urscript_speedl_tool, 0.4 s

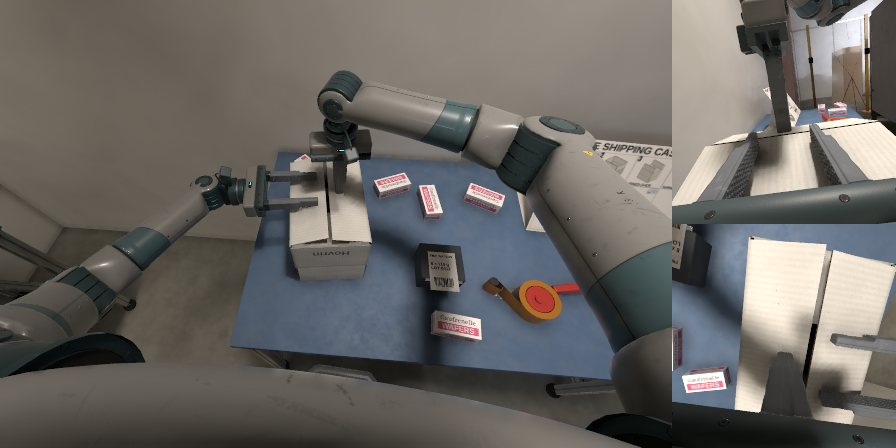R 9 597 482, 0 100 0, -100 0 -7, 0. L -58 596 476, 100 3 7, 7 0 -100, 70. Base. Head 8 58. Camera 1626, 0 85 53, 100 0 0

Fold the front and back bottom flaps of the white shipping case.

speedl(in_tool([0.001, 0.002, 0.012, 0.00, 0.00, 0.00]), a=5) # right
rq_move(255) # right
speedl(in_tool([-0.012, -0.002, 0.002, 0.00, 0.00, 0.00]), a=5) # left
rq_move(115) # left
set_base([0.000, 0.000, 0.000])
set_head([0.00, 0.00])
